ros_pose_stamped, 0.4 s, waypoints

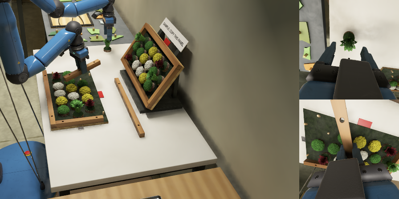R 402 -65 127, 15 4 -99, 44 -90 3, 21. L 627 374 104, 0 0 -100, 0 -100 0, 74. Base. Camera 172 -1651 1027, 29 78 -55, 95 -30 8
right_pose: {position: {x: 0.4022, y: -0.0652, z: 0.1274}, orientation: {x: -0.971, y: -0.225, z: -0.080, w: 0.001}}
right_gripper: {position: 0.0212}
left_pose: {position: {x: 0.6267, y: 0.3740, z: 0.1041}, orientation: {x: 1.000, y: 0.000, z: 0.000, w: 0.002}}
left_gripper: {position: 0.0736}
base: {forward: 0.0000, left: 0.0000, turn_left: 0.000}

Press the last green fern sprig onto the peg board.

right_pose: {position: {x: 0.3593, y: 0.0757, z: 0.1122}, orientation: {x: -0.998, y: -0.050, z: -0.033, w: 0.026}}
right_gripper: {position: 0.0094}
left_pose: {position: {x: 0.6267, y: 0.3740, z: 0.1040}, orientation: {x: 1.000, y: 0.000, z: 0.000, w: 0.002}}
base: {forward: 0.0000, left: 0.0001, turn_left: 0.000}
